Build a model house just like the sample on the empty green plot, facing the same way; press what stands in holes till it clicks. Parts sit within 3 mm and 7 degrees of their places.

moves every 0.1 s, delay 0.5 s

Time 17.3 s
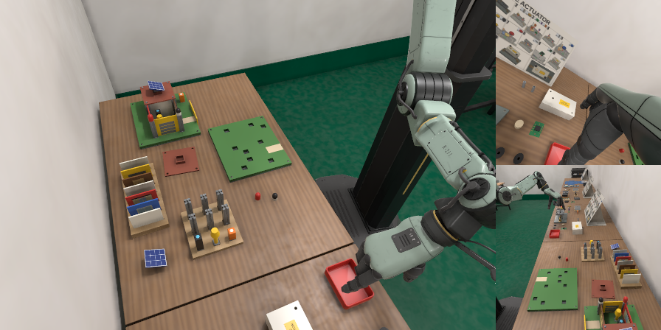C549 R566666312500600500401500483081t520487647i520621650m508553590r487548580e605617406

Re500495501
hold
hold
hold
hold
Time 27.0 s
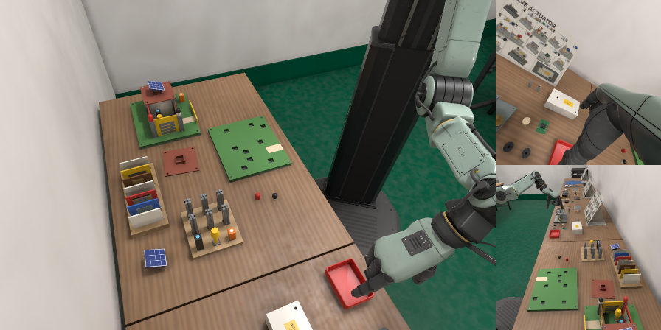C549 R571666310500600500402500480081t520487647i520621650m508553590r487548580e616621404

R492500503500502500500 B500500505
R493500503 B500500504
R493500503500501500500 B500500504
R495500502 B500500503
R496499501 B500500502
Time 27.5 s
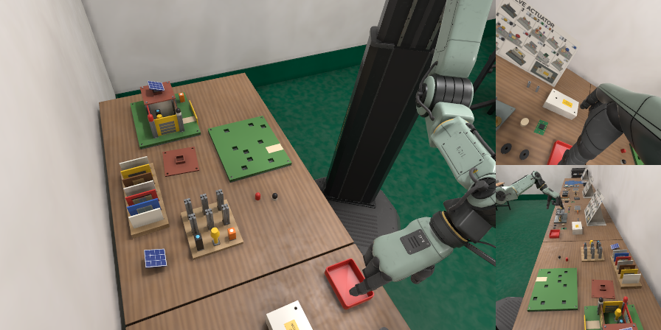C549 R570666310500600500402500481081t520487647i520621650m508553590r487548580e616621404

R496499501500501500500
R495500502 B500500501
R494500504500501500500
R496500504 B502500500
R498500505 B504500500
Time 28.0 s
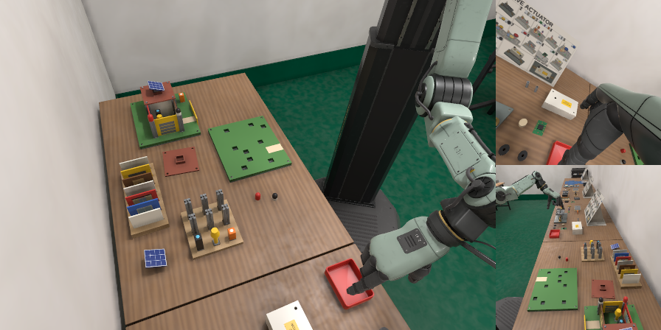C549 R569666311500600500402500482081t520487647i520621650m508553590r487548580e616621404

R500501505 B505500500
R501501506 B506500500
R502500508 B508500499
R502499509 B509500499
R502500510 B510500500
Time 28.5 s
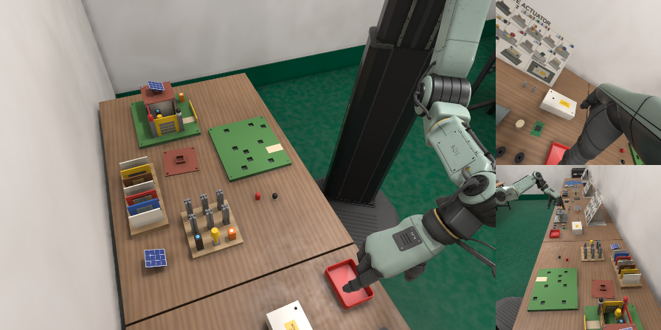C549 R567665312500600499401500483081t520487647i520621650m508553590r487548580e615621404

R502501511 B512500500
R502501512 B513500500
R503501513 B513500500
R503500514 B514500500
R503499515 B515500500
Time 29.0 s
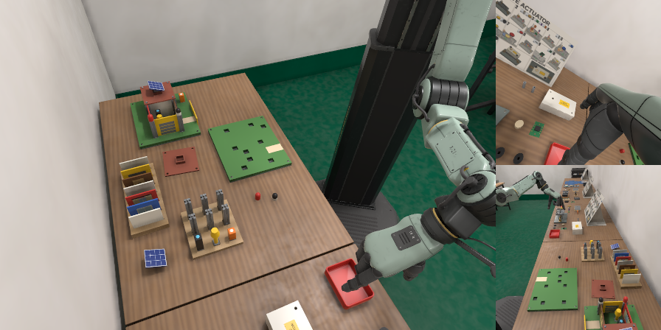C549 R566665312500600499401500483081t520487647i520621650m508553590r487548580e615624404

R503500515 B516500500
R503501515 B516500500
R503501516 B516500500
R503500517 B516500500
R503499516 B516500500
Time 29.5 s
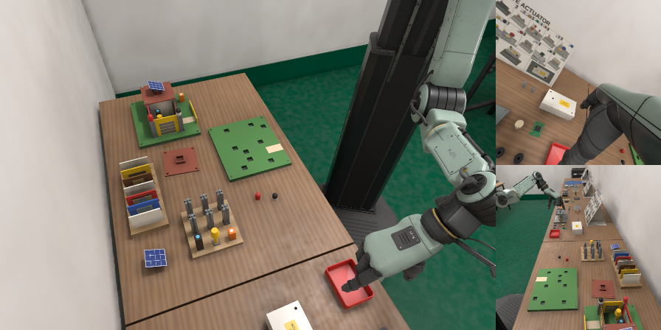C549 R566666312500600499401500483081t520487647i520621650m508553590r487548580e615628404

R503500516 B516500500
R503501516 B516500500
R503501515 B516500500
R503500514 B515500500
R503500514 B515500500
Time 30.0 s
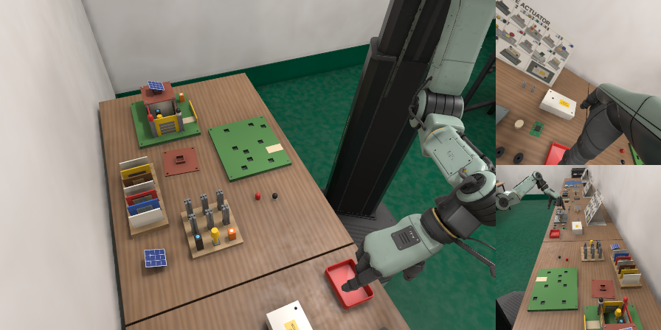C549 R566666312500600499401500483081t520487647i520621650m508553590r487548580e615631403

R503500514 B514500500
R502500513 B513500500
R502500511 B511500500
R502500511 B510500500
R502499510 B509500500
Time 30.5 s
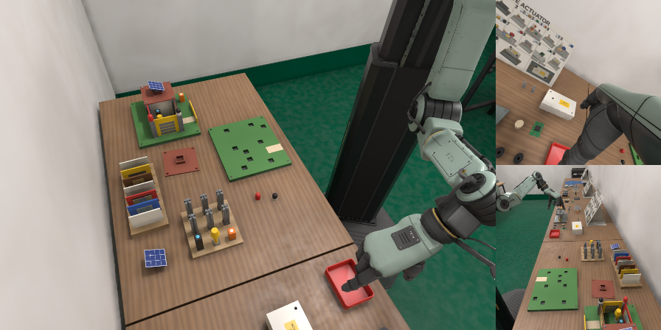C549 R566666312500600499401500483081t520487647i520621650m508553590r487548580e615633402

R502500508 B509500500
R501501506 B507500500
R501500505 B505500500
R501499504 B504500500
R501499503
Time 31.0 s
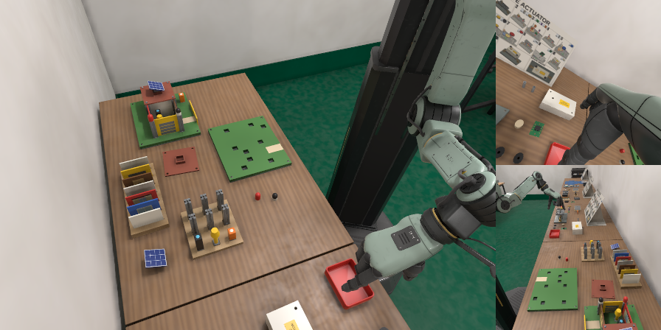C549 R566666312500600499401500483081t520487647i520621650m508553590r487548580e615635402

R500500501
R501501498 B500500499
B500500498
R502500499 B500500495
R503500499 B500500493
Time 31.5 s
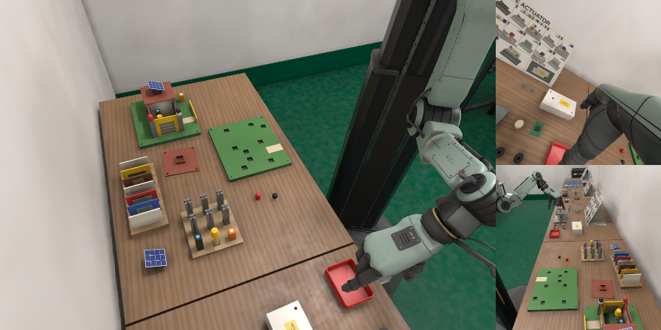C549 R566665312500600499401500483081t520487647i520621650m508553590r487548580e615635401

R504500498500499500500 B500500492
R505500497 B500500490
R507499497500498500500 B500500488
R508500497500498500500 B500500487
R510500496500498500500 B500500486
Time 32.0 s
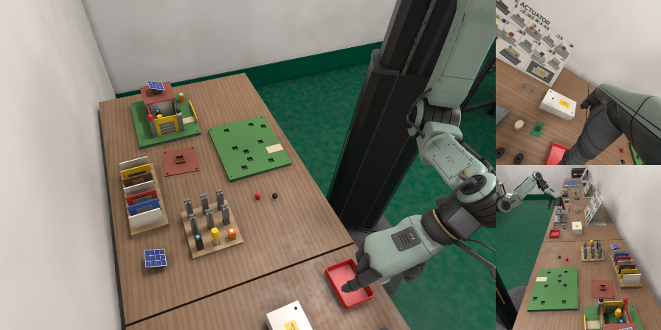C549 R566666312500600500401500484081t520487647i520621650m508553590r487548580e615635401

R512500495500497500500 B500500484
R513500494500497500500 B500500483
R514500494500497500500 B500500482
R515500493500496499500 B500500480
R515500493500496499500 B500500479
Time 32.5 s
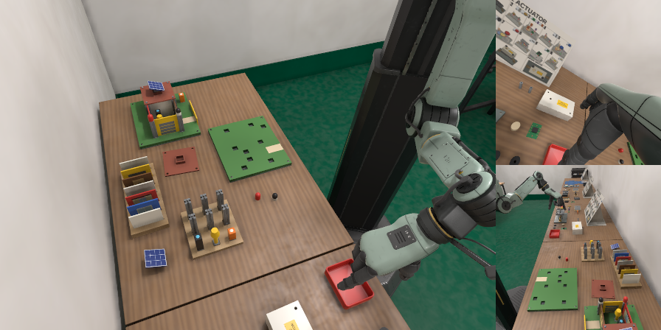C549 R564666313500600500401500485081t520487647i520621650m508553590r487548580e614635401

R517500492500496500500 B500500479
R518500491500496500500 B500500478
R519500491500496500500 B500500477
R519500491500496500500 B500500477
R520500491500495499500 B500500476
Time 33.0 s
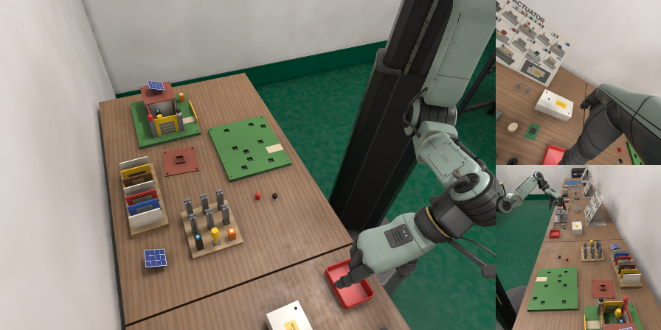C549 R563666314500600500401500486081t520487647i520621650m508553590r487548580e612635402

R521499491500495499500 B500500476
R521499491500495500500 B500500476
R521500490500495500500 B500500476
R521500490500496499500 B500500476
R521500490500496499500 B500500477
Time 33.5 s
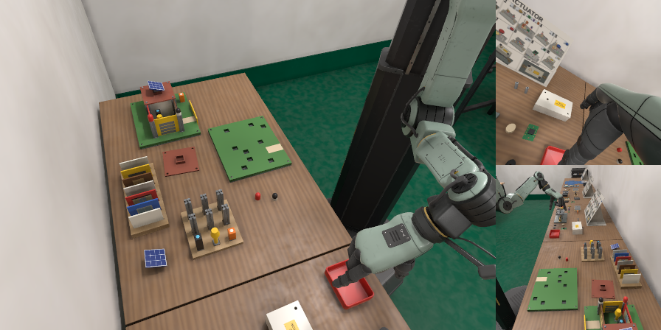C549 R562666314499600500401500487081t520487647i520621650m508553590r487548580e611635402

R521500490500495500500 B500500478
R520500491500495500500 B500500478
R520500491499495499500 B500500478
R519500491499495499500 B500500479
R519500492500496500500 B500500481
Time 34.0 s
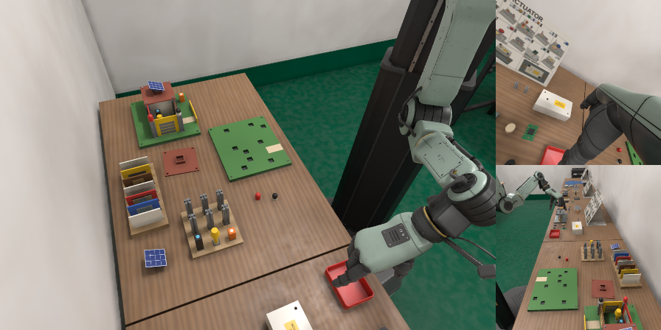C549 R562666314500600500401500487081t520487647i520621650m508553590r487548580e609635402

R519500492500496500500 B500500482
R517500492500496500500 B500500483
R516500492500496499500 B500500484
R515500493500497499500 B500500485
R514500494500497500500 B500500487
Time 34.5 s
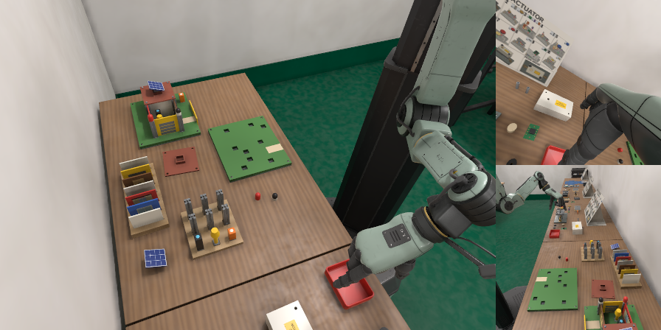C549 R563666314500600500401500486081t520487647i520621650m508553590r487548580e608635402

R513500494500497500500 B500500488
R512500495500497500500 B500500490
R510500496 B500500492
R509500496500498499500 B500500494
R508500496500498499500 B500500495
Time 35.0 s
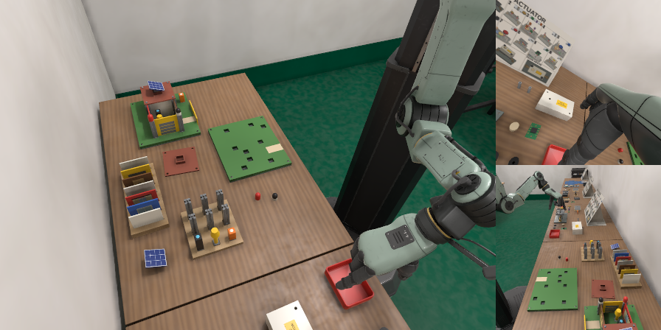C549 R564666313500600500401500486081t520487647i520621650m508553590r487548580e608635402

R506500497500498500500
R504500498
R504500499
R503500499500499500500
hold
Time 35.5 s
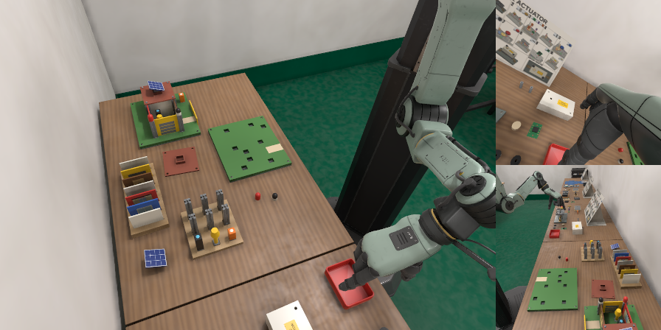C549 R565666312500600500401500484081t520487647i520621650m508553590r487548580e608635402

hold
R499500501i500501500
R495500505t500503501i500497500
R489501510500501500500t500507501i500493500
R481503517500505500500t500510501i500491500
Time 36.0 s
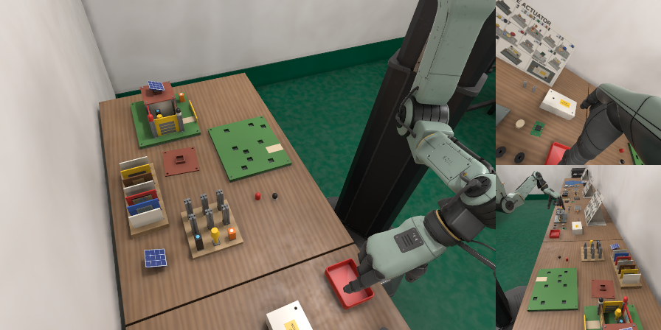C549 R567666311500600500402500482081t520487647i520621650m508553590r487548580e608635402

R474504524500509500500t500510500i500491500
R469505528500513500500t500510500i500491500
R468506529500516501500t500510500i500490500
R468505529500518501500t500511500i500490500
R468506529500518500500t500511500i500489500
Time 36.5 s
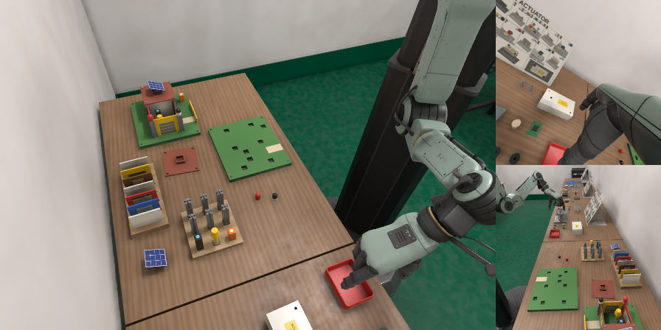C549 R562666316500600500401500485069t520494649i520613650m508553590r487548580e607635405

R468507529501517500500t500511500i500489500
R468506530501517501500t500510500i500489500
R468505529501518501500t500510500i500490500
R468506529501518501500t500510500i501490500
R467506529500518501500t500510500i500495500
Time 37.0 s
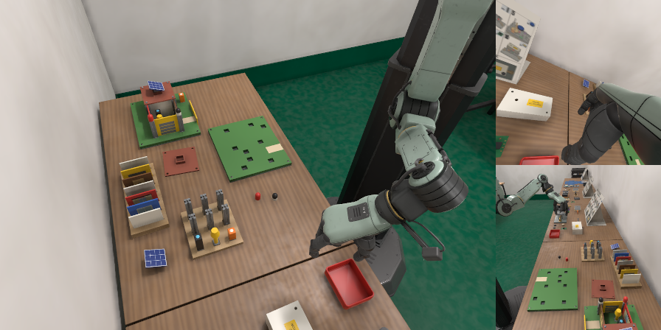C549 R543670333501600499402501518042t520513649i520595650m508553590r487548580e605636409

R467506529500518501500t500499500
R468506529501517500500t500508498i501489498m500500499r500500498
R468506529501517500500t500501500i500498500m500500501r499500500
R467506529501518501500t500504500m500500501r500500501
R468506529501518501500t500504500i500498500m500501500r500500501
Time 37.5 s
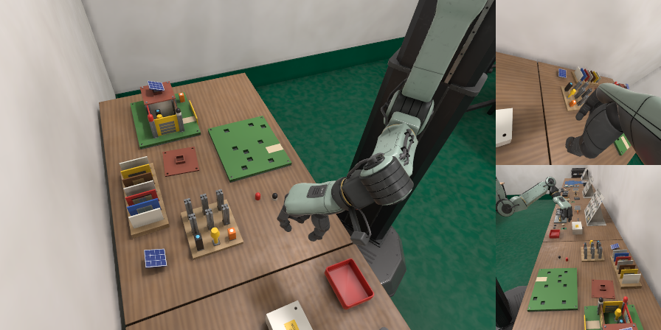C549 R525673350500600499414501550020t520528649i520582650m508552589r487548580e601636409

R468505528500517501500t501516496i502485495m500500496r500501497
R468505529500517501500t500501500i500502500m500499500r500501500
R467506529501517501500m500500501r500500501
R467507529501517500500m500500502
R468508529500518500500i499503501
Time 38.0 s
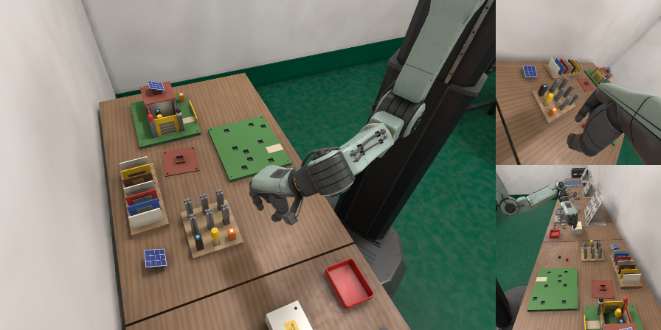C549 R509676365501600500433500574014t520532648i521578650m508553590r487548580e593634405

R469509528500517501500
R471512526501512501500
R475515523501506501500
R484516515500503501500
R493514506
